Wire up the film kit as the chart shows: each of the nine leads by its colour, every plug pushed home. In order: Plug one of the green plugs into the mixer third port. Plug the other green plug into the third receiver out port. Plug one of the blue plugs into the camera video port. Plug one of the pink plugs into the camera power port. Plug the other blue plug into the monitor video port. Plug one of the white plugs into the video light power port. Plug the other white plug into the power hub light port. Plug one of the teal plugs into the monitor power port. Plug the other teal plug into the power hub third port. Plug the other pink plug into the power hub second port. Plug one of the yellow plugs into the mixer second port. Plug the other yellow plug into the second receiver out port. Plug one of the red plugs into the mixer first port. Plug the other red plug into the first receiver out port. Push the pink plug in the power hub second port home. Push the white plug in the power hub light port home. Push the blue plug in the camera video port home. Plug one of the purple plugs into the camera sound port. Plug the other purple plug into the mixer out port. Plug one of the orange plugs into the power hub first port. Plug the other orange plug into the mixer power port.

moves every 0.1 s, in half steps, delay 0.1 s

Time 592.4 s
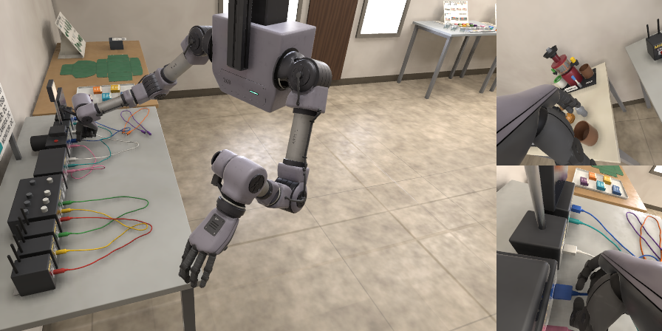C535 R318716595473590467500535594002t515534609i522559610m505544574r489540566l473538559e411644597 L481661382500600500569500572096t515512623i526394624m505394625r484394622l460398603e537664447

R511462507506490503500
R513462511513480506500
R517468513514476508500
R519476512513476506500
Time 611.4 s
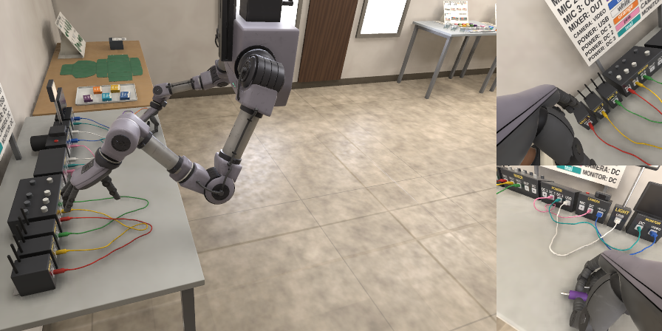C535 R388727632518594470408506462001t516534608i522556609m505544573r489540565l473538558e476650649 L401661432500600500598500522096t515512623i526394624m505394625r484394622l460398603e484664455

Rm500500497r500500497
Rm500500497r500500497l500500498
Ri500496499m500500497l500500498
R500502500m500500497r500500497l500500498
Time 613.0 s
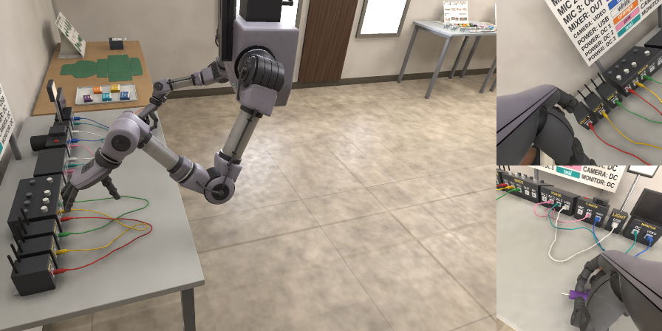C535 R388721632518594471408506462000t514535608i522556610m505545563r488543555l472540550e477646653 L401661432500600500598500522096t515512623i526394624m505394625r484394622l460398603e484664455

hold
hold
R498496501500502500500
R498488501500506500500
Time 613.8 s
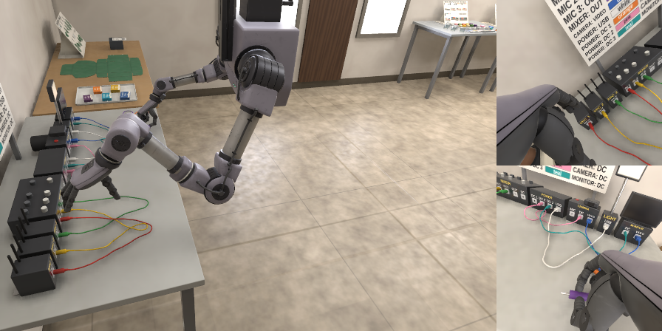C535 R387715633514594470403506475000t515535608i522556610m505545562r488543555l472540550e480641657 L401661432500600500598500522096t515512623i526394624m505394625r484394622l460398603e484664455

R496470500497526499500t502508496i499491494
R495480503498528497500t502510496i499490494
R496486505499530494500t502508496i499491494
R494488506500530496500t502509496
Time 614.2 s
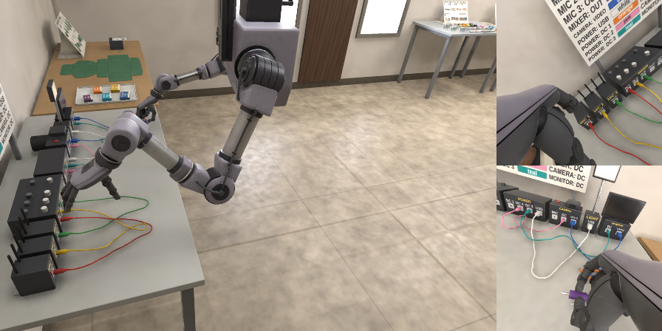C535 R386709633509594466400508495000t515535608i522556610m505545562r488543555l472540550e483638660 L401661432500600500598500522096t515512623i526394624m505394625r484394622l460398603e484664455

R493488504501530497500
R495490503499530498500
R493490504499530498500
R494490506499532498500
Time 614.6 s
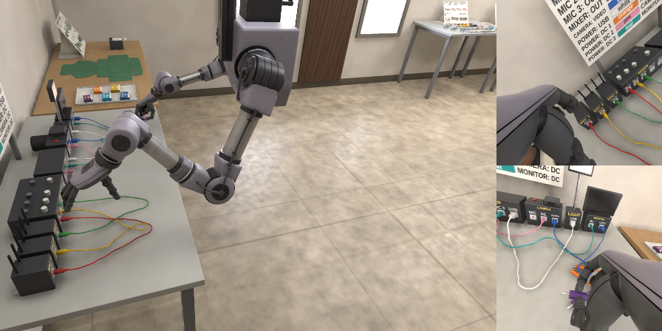C535 R384707634504593464402510515000t515535608i522556610m505545562r488543555l472540550e485639660 L401661432500600500598500522096t515512623i526394624m505394625r484394622l460398603e484664455

R497488506500534500500
R499490505499534503500
R498492504500532504500t502510496i499490494
R497492502502532503500t502508496i499491494
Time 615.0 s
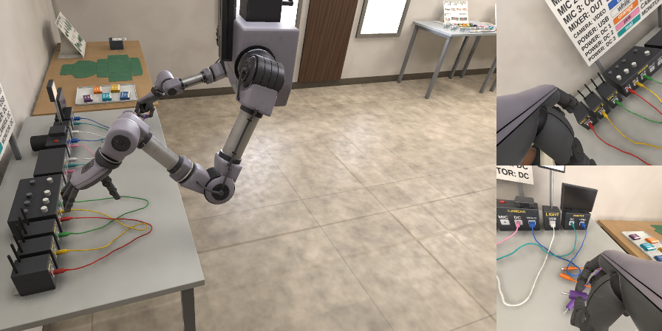C535 R383705635493593464409509542000t515535608i522556610m505545562r488543555l472540550e489642658 L401661432500600500598500522096t515512623i526394624m505394625r484394622l460398603e484664455

R497492502502532503500t502510496i499490494
R497494502501532506500t502509496
R499494503503532505500i499491494
R499496503503532505500i499490494
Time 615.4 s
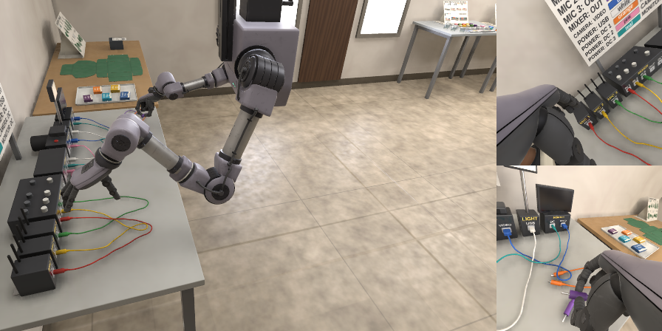C535 R382703636482593469422505562000t515535608i522556610m505545562r488543555l472540550e491647652 L401661432500600500598500522096t515512623i526394624m505394625r484394622l460398603e484664455

R498496504503532505500t502510496
R498496504505532504500t503512495i499488492
R497496502506530506500t503514493i499486490
R498500501506532506500t504515492i499484489
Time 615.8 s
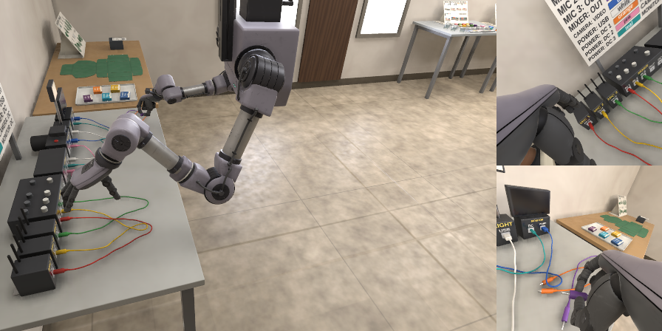C535 R381702637471593477439501579000t515536608i522556610m505545562r488543555l472540550e492655644 L401661432500600500598500522096t515512623i526394624m505394625r484394622l460398603e484664455

R498502501506532506500t504517491i499483488
R498500501505532504500t504518490i499482487
R497498502505532504500
R497498502506532503500t504516491i499484488
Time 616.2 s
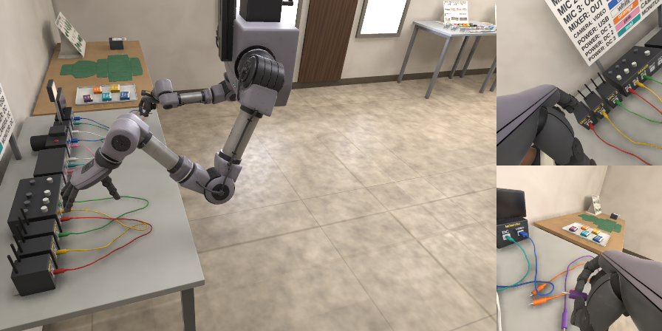C535 R380702638464592488459496591000t515536608i522555610m505545562r488543555l472540550e490662633 L401661432500600500598500522096t515512623i526394624m505394625r484394622l460398603e484664455

R498500501506532503500t504518491i499483487
R498500501506532503500i499482487
R498500501505530501500
R499500498504528500500
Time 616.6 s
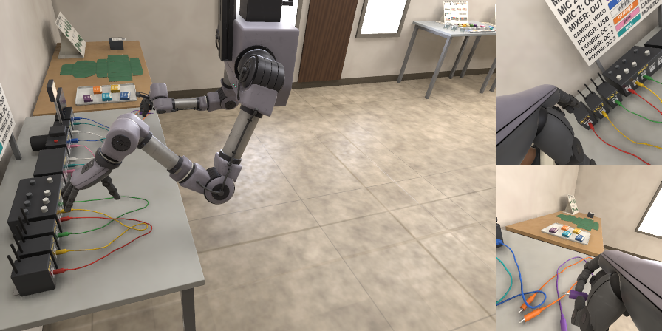C535 R380702639461592501482491598000t514536608i522555610m505545562r488543555l472540550e485667622 L401661432500600500598500522096t515512623i526394624m505394625r484394622l460398603e484664455

R499500498503520501500t504514493i499484489
R499500498503514501500t503510496i499489492
R500500500502510499500t503507497i499491494
hold
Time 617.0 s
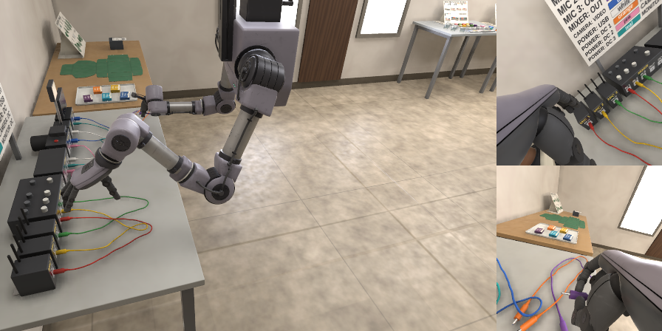C535 R380701639461592507494489599000t514536608i522555610m505545562r488543555l472540550e481669617 L401661432500600500598500522096t515512623i526394624m505394625r484394622l460398603e484664455

hold
B500500501
B499498508
B499494521
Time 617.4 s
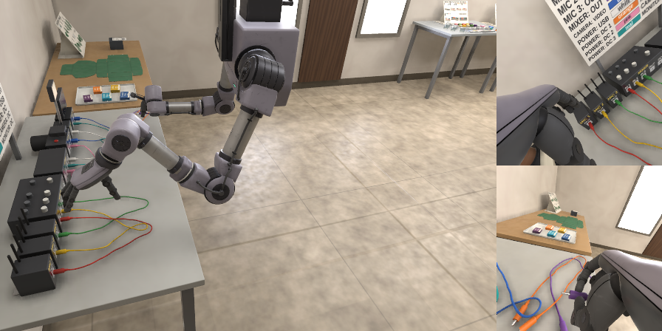C535 R379702638461592507493489599000t515536608i522555610m505545562r488543555l472540550e481669617 L402661431500600500597500523096t515512623i526394624m505394625r484394622l460398603e484664455

B498489536
B498486548
B497483559
R500500500 B497481567
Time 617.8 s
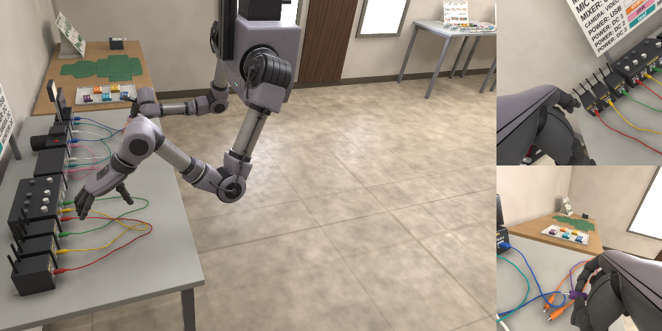C535 R366701625461592502480489597000t515536608i522555610m505545562r488543555l472540550e470669618 L417661423500600500593500536096t515512623i526394624m505394625r484394622l460398603e496664458

B497480572
B497479573
Rt503509496i499490493 B497479573
B497480568
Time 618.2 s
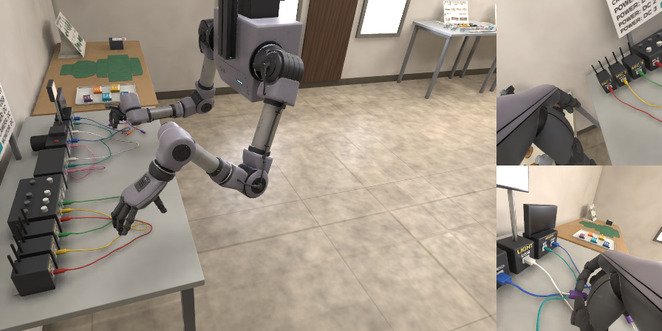C535 R350701600461592494459489591000t515536608i522555610m505545562r488543555l472540550e452669616 L444661414500600500583500555096t515512623i526394624m505394625r484394622l460398603e513664466

B497483561
B498485553
B498488542
B499492528
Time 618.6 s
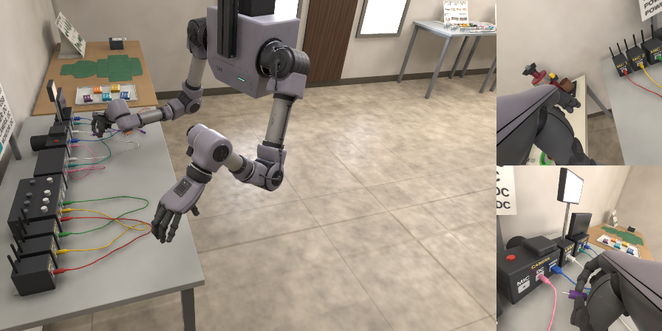C535 R341701580463592487445489583000t515536608i522555610m505545562r488543555l472540550e440669612 L464661412500600500573500568096t515512623i526394624m505394625r484394622l460398603e524664474

B499496513
hold
hold
hold
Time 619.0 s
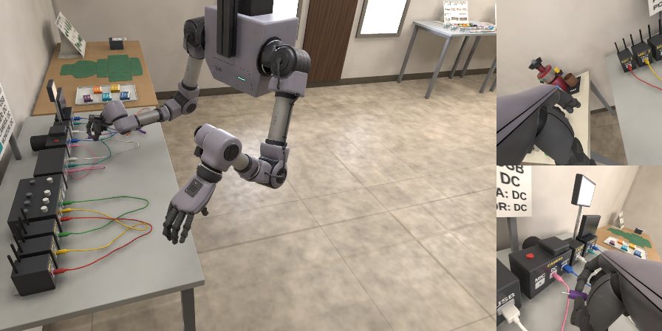C535 R340701577463592486443489581000t515536608i522555610m505545562r488543555l472540550e438669612 L467661412500600500572500570096t515512623i526394624m505394625r484394622l460398603e525664475

hold
hold
R500500500500504500500
R498500501500510500500
R498500501498516501500
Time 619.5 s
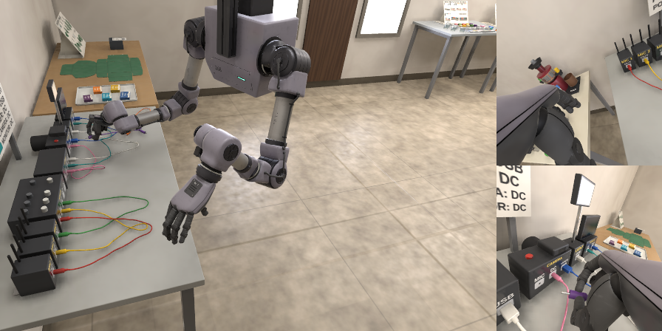C535 R340701577463592487445489583000t515536608i522555610m505545562r488543555l472540550e438669610 L467661412500600500572500570096t515512623i526394624m505394625r484394622l460398603e525664475

R497502502499522503500
R495506503501526502500
R491508501501528502500
R488510500502530503500
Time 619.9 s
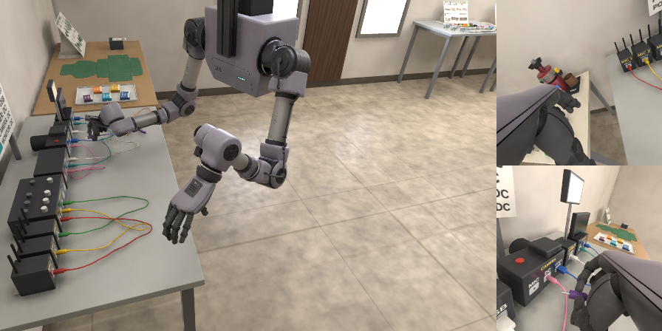C535 R339702578460591493460489591000t515536608i522555610m505545562r488543555l472540550e435670603 L467661412500600500572500570096t515512623i526394624m505394625r484394622l460398603e525664475

R486516499502528503500
R483522498502528503500
R479526496505530504500
R474532492506528503500
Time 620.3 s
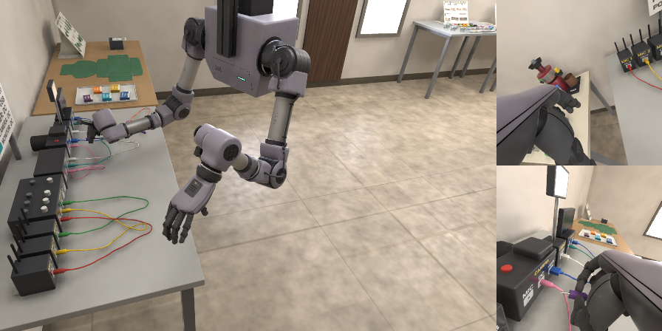C535 R336706578457590504481487597000t515536608i522555610m505545562r488543555l472540550e429668593 L467661412500600500572500570096t515512623i526394624m505394625r484394622l460398603e525664475

R471536489507524500500
R474538492504514500500t503510495i499488491
R480538493502504499500t503512494i499487490
R488532495t503514493i499485489
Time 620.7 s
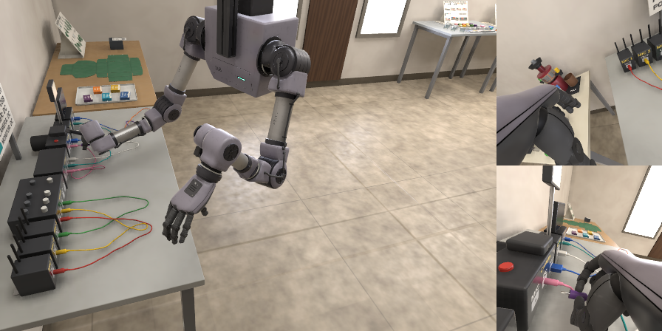C535 R330714577458590514495483598000t515536608i522555609m505545562r488543555l472540550e422665583 L467661412500600500572500570096t515512623i526394624m505394625r484394622l460398603e525664475

R490522494t504516492i499484488
R494512497498498501500t503515493
Rt502510496i499489492
Rt502507497i499491493
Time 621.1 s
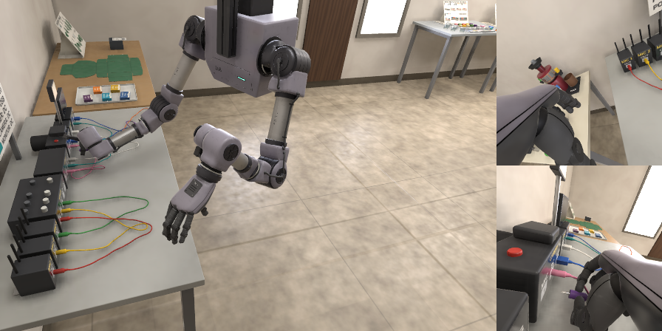C535 R328718576458590513494483598000t515536608i522555609m505545562r488543555l472540550e421664581 L467661412500600500572500570096t515512623i526394624m505394625r484394622l460398603e525664475

hold
hold
R495498499501502497500i499491494
R492498498501502495500
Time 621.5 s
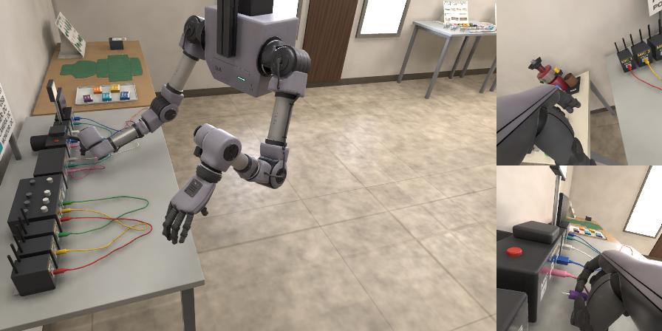C535 R328718576458590513494483598000t515536608i522555609m505545562r488543555l472540550e420663581 L467661412500600500572500570096t515512623i526394624m505394625r484394622l460398603e525664475

R489498497501502495500
R491498496501504495500
R491498496501504495500
R489500497503504494500
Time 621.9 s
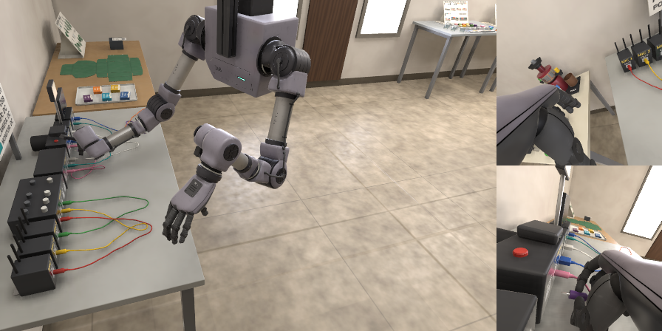C535 R326718575462591515496482598000t515536608i522555609m505545562r488543555l472540550e416661577 L467661412500600500572500570096t515512623i526394624m505394625r484394622l460398603e525664475

R490500499
R491498496501502495500
R491498496501502495500
R488498495501504495500
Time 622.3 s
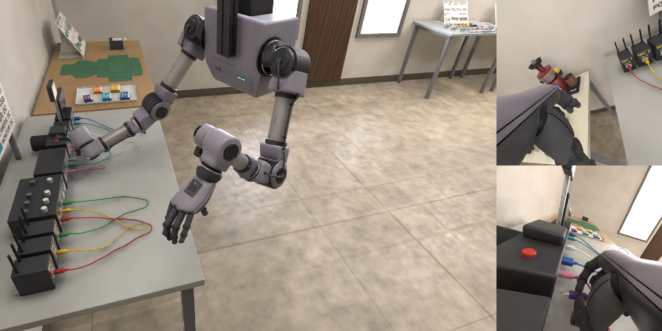C535 R324718575466593517497481598000t515536608i522555609m505545562r488543555l472540550e412657574 L467661412500600500572500570096t515512623i526394624m505394625r484394622l460398603e525664475

hold
hold
hold
hold
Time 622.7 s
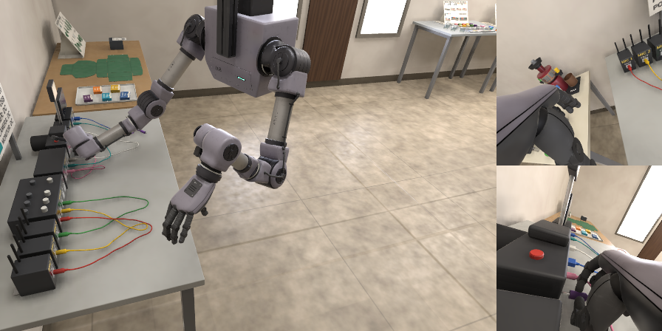C535 R323718575468593518498480598000t515536608i522555609m505545562r488543555l472540550e410656572 L467661412500600500572500570096t515512623i526394624m505394625r484394622l460398603e525664475

hold
hold
R501498497
R500496496
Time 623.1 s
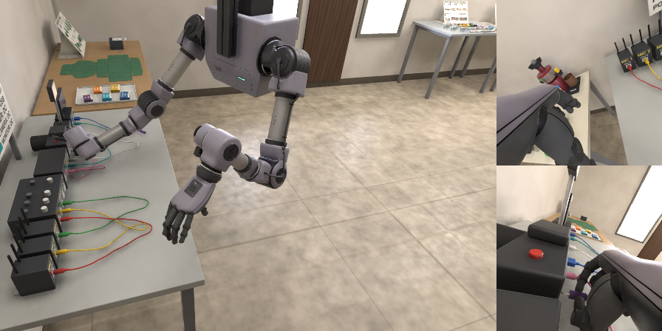C535 R323718575468593518498480598000t515536608i522555609m505545562r488543555l472540550e410656572 L467661412500600500572500570096t515512623i526394624m505394625r484394622l460398603e525664475

hold
hold
R497500499
hold
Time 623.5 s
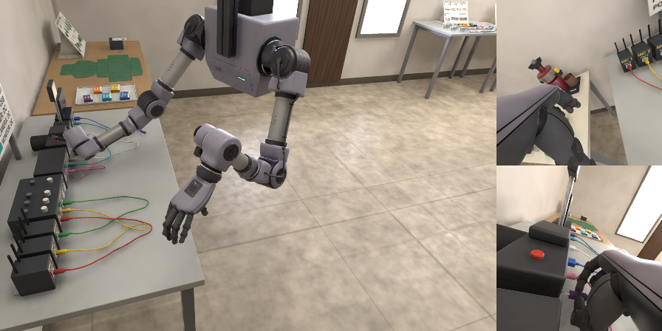C535 R323718574468593518498480598000t515536608i522555609m505545562r488543555l472540550e410655572 L467661412500600500572500570096t515512623i526394624m505394625r484394622l460398603e525664475

R497500499
R498502501
R497500499
hold
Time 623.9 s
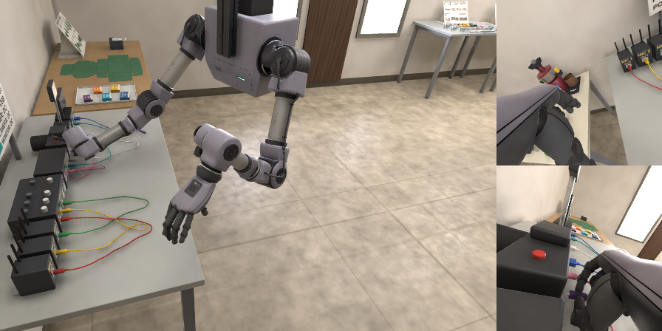C535 R322718574468593518498480598000t515536608i522555609m505545562r488543555l472540550e410655571 L467661412500600500572500570096t515512623i526394624m505394625r484394622l460398603e525664475

R498500497
R498500497
hold
R497498499
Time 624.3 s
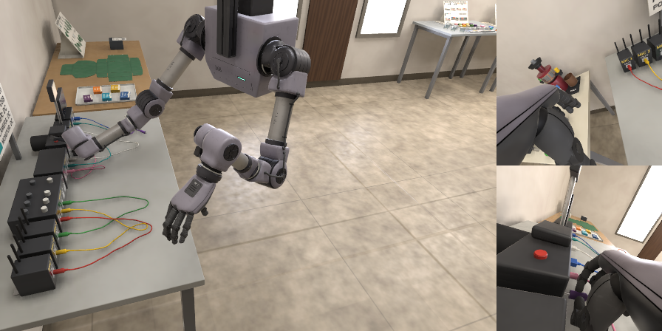C535 R322718573468593518498480598000t515536608i522555609m505545562r488543555l472540550e409654571 L467661412500600500572500570096t515512623i526394624m505394625r484394622l460398603e525664475

R495498499
hold
R495500499
R496500498t503510496i499489492
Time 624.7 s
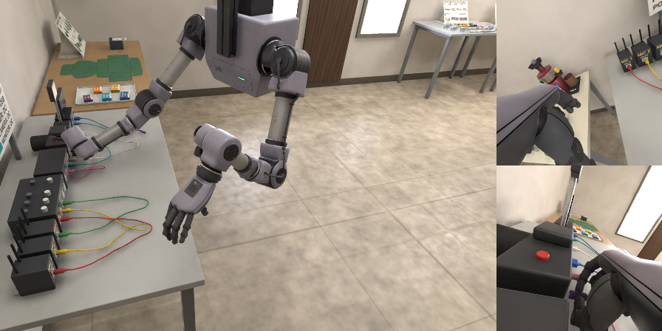C535 R321718573468593518498480598000t515536608i522555609m505545562r488543555l472540550e408654570 L467661412500600500572500570096t515512623i526394624m505394625r484394622l460398603e525664475

R496498498t503511495i499488491
R495498499t504513494i499486490
Rt504515493i499485489
R499498498t505518491i499483487
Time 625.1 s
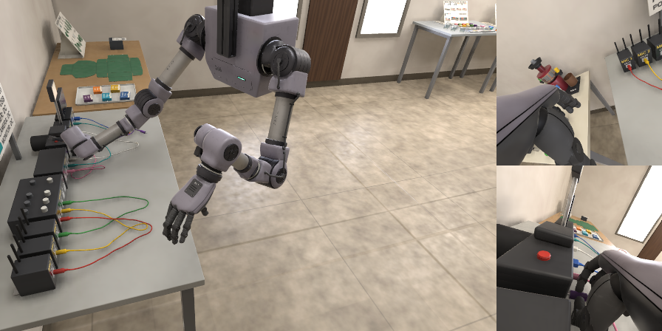C535 R321718573468593518498480598000t515536608i522555609m505545562r488543555l472540550e408653570 L467661412500600500572500570096t515512623i526394624m505394625r484394622l460398603e525664475

hold
hold
R500500500
hold
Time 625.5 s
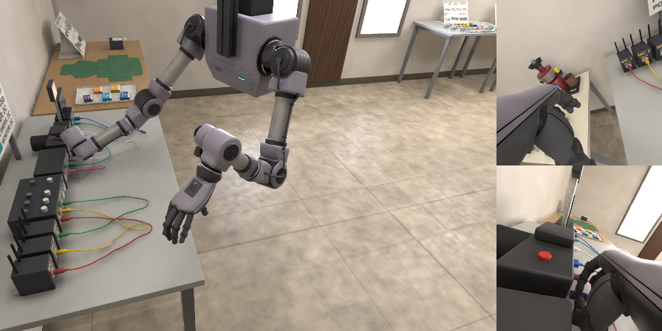C535 R321718573468593518498480598000t515536609i522555609m505545562r488543555l472540550e408653570 L467661412500600500572500570096t515512623i526394624m505394625r484394622l460398603e525664475

hold
hold
R497502499
hold
R496500498
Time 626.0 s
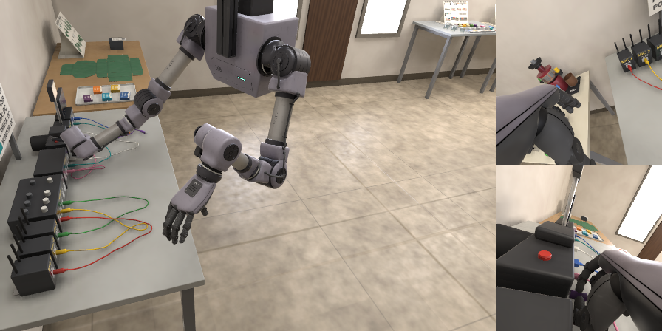C535 R321718573468593518498480598000t515536609i522555609m505545562r488543555l472540550e408653569 L467661412500600500572500570096t515512623i526394624m505394625r484394622l460398603e525664475

hold
hold
R497498499
hold
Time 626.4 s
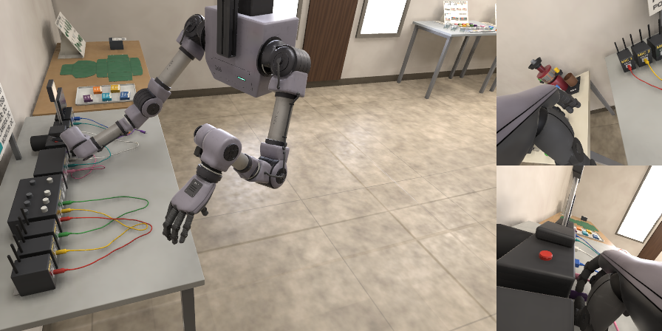C535 R321718573468593518498480598000t515536609i522555609m505545562r488543555l472540550e407653569 L467661412500600500572500570096t515512623i526394624m505394625r484394622l460398603e525664475

hold
R496500498
R495498499
R494498497
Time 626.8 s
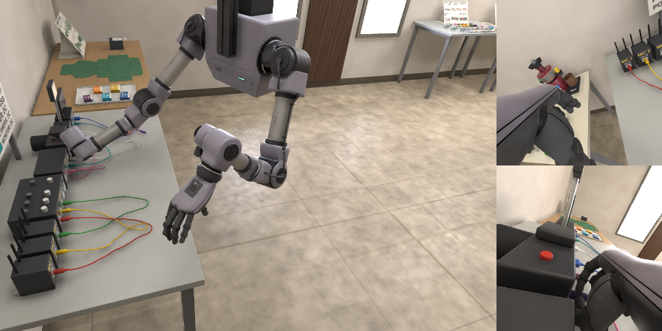C535 R320718573468593518498480598000t515536609i522555609m505545562r488543555l472540550e407652569 L467661412500600500572500570096t515512623i526394624m505394625r484394622l460398603e525664475

hold
hold
hold
R495496499
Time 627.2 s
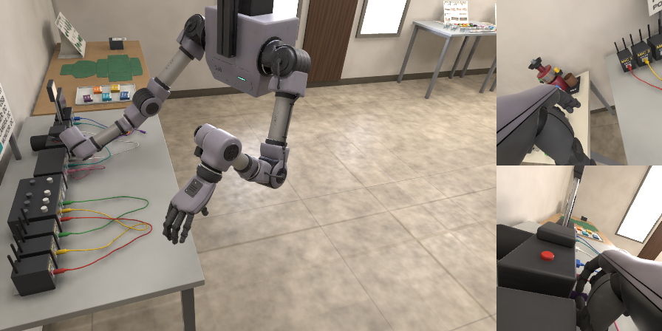C535 R320718573468593518498480598000t514536609i522555609m505545562r488543555l472540550e407652568 L467661412500600500572500570096t515512623i526394624m505394625r484394622l460398603e525664475

R494494497
R492494498
hold
hold
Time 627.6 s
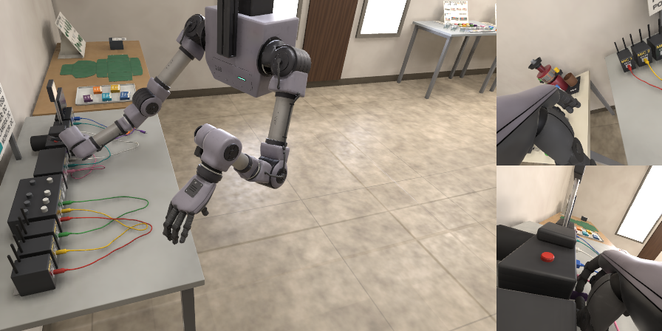C535 R320717573468593518498480598000t514536609i522555609m505545562r488543555l472540550e406652568 L467661412500600500572500570096t515512623i526394624m505394625r484394622l460398603e525664475

R494496497
hold
Rt506518489i499483488
hold
R491496496
R488496495
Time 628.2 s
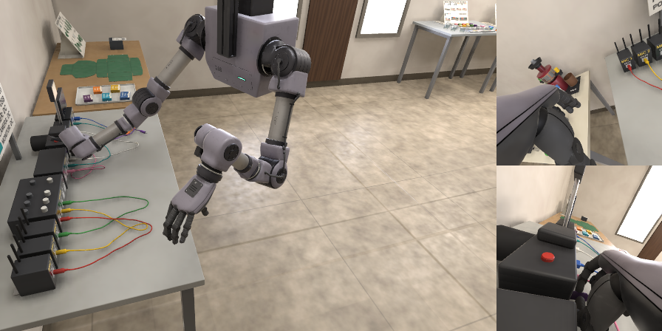C535 R320717573468593518498480598000t514536609i522555609m505545562r488543555l472540550e406651568 L467661412500600500572500570096t515512623i526394624m505394625r484394622l460398603e525664475

hold
R489494497
R489494497
hold
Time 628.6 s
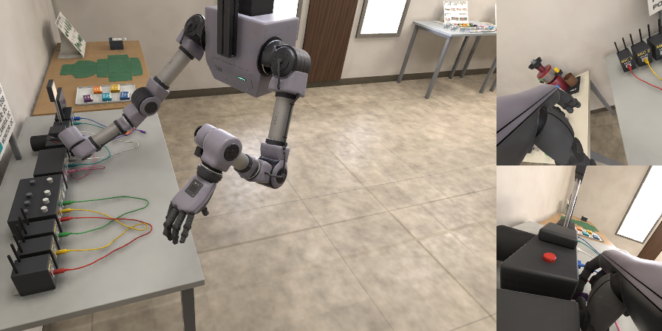C535 R319717573469593518498480598000t513536608i522554609m505545562r488543555l472540550e405650568 L467661412500600500572500570096t515512623i526394624m505394625r484394622l460398603e525664475

hold
R488494495
hold
R487492494
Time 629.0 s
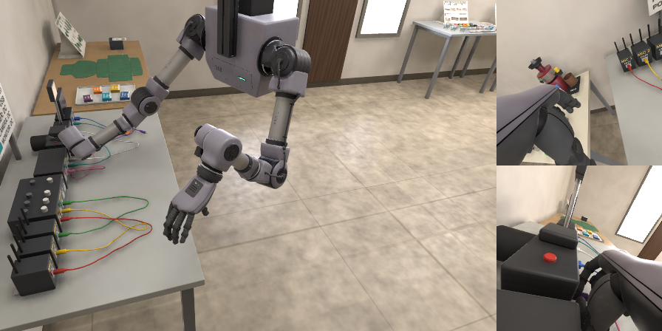C535 R319717573469593518498480598000t513537608i522554609m505545562r488543555l472540550e405650567 L467661412500600500572500570096t515512623i526394624m505394625r484394622l460398603e525664475

R487492494
hold
hold
R487492494
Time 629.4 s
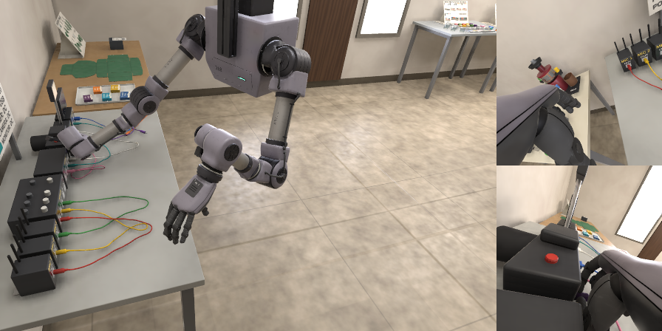C535 R319717573469593518498480598000t512537608i522554609m505545562r488543555l472540550e405649567 L467661412500600500572500570096t515512623i526394624m505394625r484394622l460398603e525664475

R484492493t509518489
R484490493
R484490493
hold
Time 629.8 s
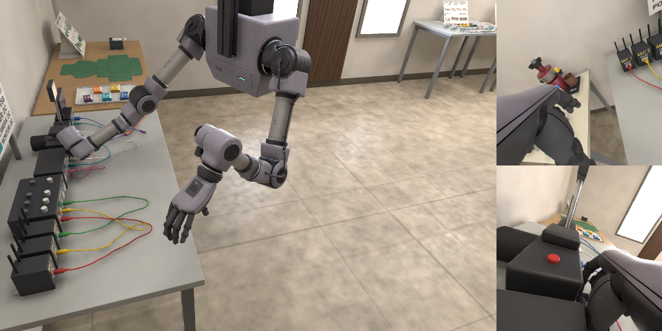C535 R318717573469593518498480598000t513536609i522554609m505545562r488543555l472540550e403648566 L467661412500600500572500570096t515512623i526394624m505394625r484394622l460398603e525664475

hold
R488492495
R494492497
R497494499
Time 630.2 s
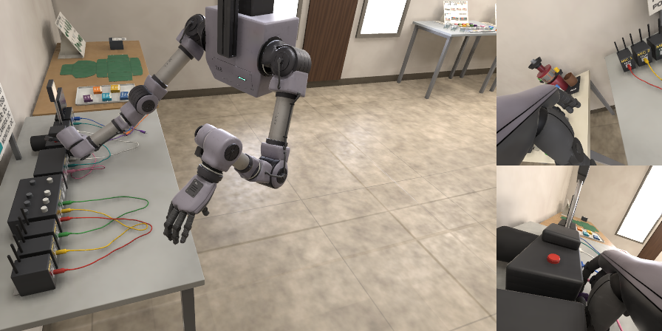C535 R318717573469593518498480598000t513536609i522554609m505545562r488543555l472540550e404649566 L467661412500600500572500570096t515512623i526394624m505394625r484394622l460398603e525664475

R500494500
R503496501
R504498502
R505498504
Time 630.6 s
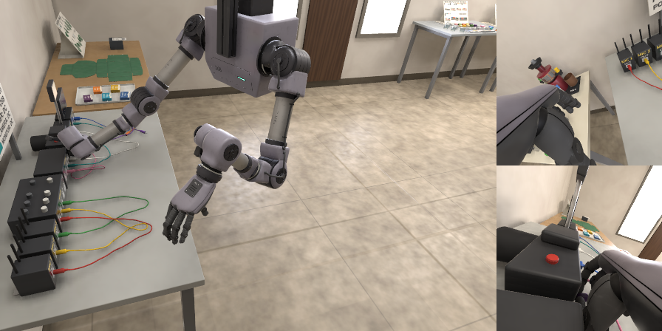C535 R319717573468593518497480598000t514536609i522554609m505545562r488543555l472540550e406651568 L467661412500600500572500570096t515512623i526394624m505394625r484394622l460398603e525664475

hold
R504500502
hold
Rt507520487i499485489
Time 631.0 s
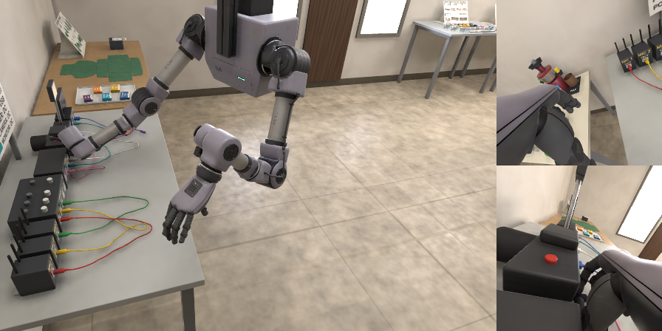C535 R319717573468593518497480598000t515535610i521554609m505545562r488543555l472540550e406651568 L467661412500600500572500570096t515512623i526394624m505394625r484394622l460398603e525664475

hold
hold
R501500502
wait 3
R500500500
hold
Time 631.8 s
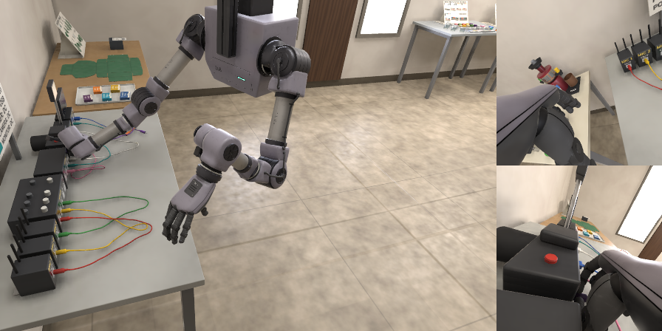C535 R319717573468593518498480598000t515535610i521554609m505545562r488543555l472540550e406651568 L467661412500600500572500570096t515512623i526394624m505394625r484394622l460398603e525664475

Rt507521486
hold
Rt505515491i499489493
Rt502505498i500496498
Rt500499500i500501500
hold
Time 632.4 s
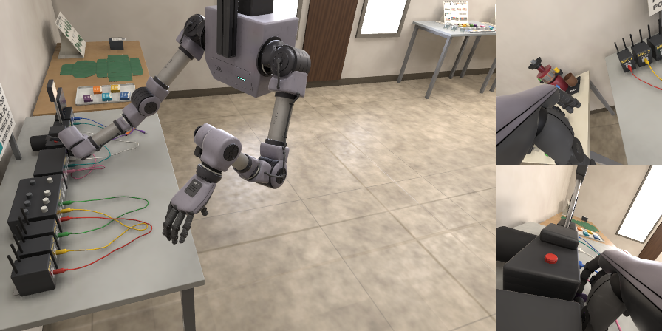C535 R319717573468593518498480598000t515535610i521554609m505545562r488543555l472540550e406651568 L467661412500600500572500570096t515512623i526394624m505394625r484394622l460398603e525664475

Rt500499500i500501500
Rt500498500i500501500
Rt500496500i500504500
Rt501495499i501506500m500499504r500498503l500499503
Rt501498499m500498507r500499505l500499504
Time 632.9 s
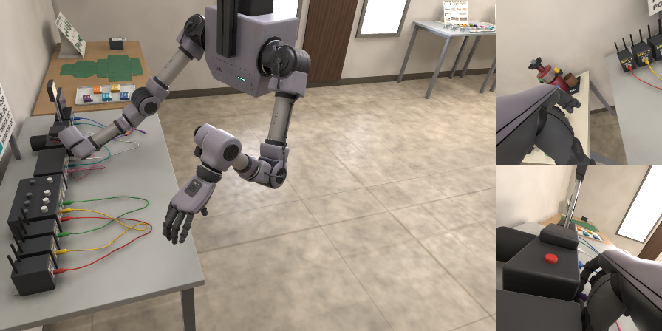C535 R319717573468593518498480598004t514532610i522557609m505545563r488543555l472540550e406651568 L467661412500600500572500570096t515512623i526394624m505394625r484394622l460398603e525664475

Rm500499509r500499505l500499504
Rt500501500r500499506l500499505
Rt500501500m500501504r500499505
Ri500500501m500500503r500499505l500499504
